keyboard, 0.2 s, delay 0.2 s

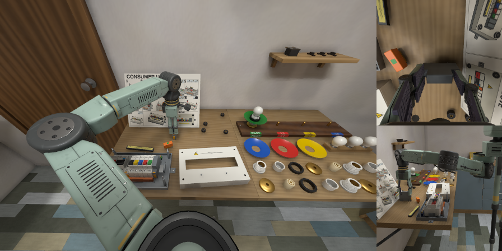R -72 452 492, 0 100 0, 7 0 100, 56. Base. Head 0 42. Camera 515, 0 67 74, 100 0 0

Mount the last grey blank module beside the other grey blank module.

> s1 x22
